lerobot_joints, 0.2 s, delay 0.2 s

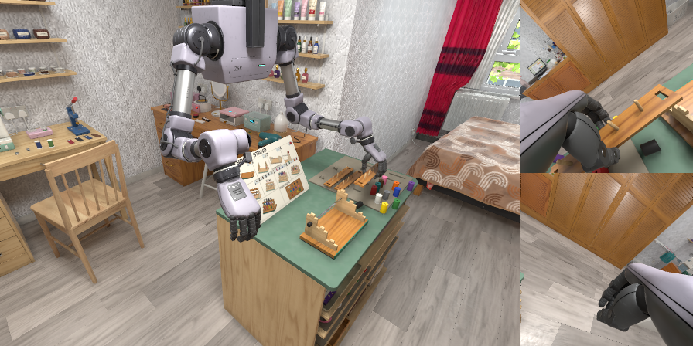R joints 11 25 104 19 -78 14, 528 -412 1057, 0 0 -100, 99 -14 0, 3, tips 15 37 125, 21 56 125, 5 55 125, -12 57 122, -30 57 109. L joints 3 14 92 12 -61 6, 495 358 915, -5 -2 -100, -100 -7 5, 37, tips 15 -21 124, 23 -72 125, 5 -72 125, -13 -72 122, -32 -67 109. Torso joints 783. Base. Camera 912 -739 1510, -63 60 -49, 69 73 2
{"right_j1.pos": 10.6, "right_j2.pos": 25.2, "right_j3.pos": 104.3, "right_j4.pos": 18.6, "right_j5.pos": -77.7, "right_j6.pos": 13.7, "right_grip.pos": 4, "right_thumb_x.pos": 14.9, "right_thumb_y.pos": 37.3, "right_thumb_z.pos": 124.9, "right_index_x.pos": 21.2, "right_index_y.pos": 56.2, "right_index_z.pos": 125.4, "right_middle_x.pos": 5.0, "right_middle_y.pos": 55.4, "right_middle_z.pos": 124.7, "right_ring_x.pos": -11.6, "right_ring_y.pos": 56.6, "right_ring_z.pos": 121.7, "right_little_x.pos": -30.2, "right_little_y.pos": 57.3, "right_little_z.pos": 109.3, "left_j1.pos": 3.3, "left_j2.pos": 13.7, "left_j3.pos": 92.2, "left_j4.pos": 11.7, "left_j5.pos": -61.1, "left_j6.pos": 5.6, "left_grip.pos": 38, "left_thumb_x.pos": 15.1, "left_thumb_y.pos": -20.8, "left_thumb_z.pos": 124.3, "left_index_x.pos": 22.8, "left_index_y.pos": -72.4, "left_index_z.pos": 125.3, "left_middle_x.pos": 5.0, "left_middle_y.pos": -72.5, "left_middle_z.pos": 125.4, "left_ring_x.pos": -13.0, "left_ring_y.pos": -72.2, "left_ring_z.pos": 121.9, "left_little_x.pos": -32.3, "left_little_y.pos": -67.4, "left_little_z.pos": 109.1, "t1.pos": 783.4, "forward.pos": 0.0, "left.pos": 0.0, "turn_left.pos": 0.0}

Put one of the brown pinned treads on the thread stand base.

{"right_j1.pos": 10.6, "right_j2.pos": 25.5, "right_j3.pos": 104.4, "right_j4.pos": 18.6, "right_j5.pos": -77.8, "right_j6.pos": 13.7, "right_grip.pos": 4, "right_thumb_x.pos": 14.3, "right_thumb_y.pos": 38.0, "right_thumb_z.pos": 124.1, "right_index_x.pos": 21.1, "right_index_y.pos": 56.2, "right_index_z.pos": 125.4, "right_middle_x.pos": 5.0, "right_middle_y.pos": 56.0, "right_middle_z.pos": 125.3, "right_ring_x.pos": -11.8, "right_ring_y.pos": 56.5, "right_ring_z.pos": 121.8, "right_little_x.pos": -30.4, "right_little_y.pos": 57.2, "right_little_z.pos": 109.3, "left_j1.pos": 3.0, "left_j2.pos": 13.6, "left_j3.pos": 92.4, "left_j4.pos": 11.7, "left_j5.pos": -61.0, "left_j6.pos": 5.7, "left_grip.pos": 23, "left_thumb_x.pos": 16.4, "left_thumb_y.pos": -42.8, "left_thumb_z.pos": 118.5, "left_index_x.pos": 21.7, "left_index_y.pos": -60.3, "left_index_z.pos": 122.6, "left_middle_x.pos": 5.0, "left_middle_y.pos": -65.9, "left_middle_z.pos": 122.9, "left_ring_x.pos": -13.0, "left_ring_y.pos": -68.0, "left_ring_z.pos": 121.1, "left_little_x.pos": -31.8, "left_little_y.pos": -67.3, "left_little_z.pos": 109.0, "t1.pos": 783.5, "forward.pos": -14.2, "left.pos": -23.1, "turn_left.pos": -3.4}
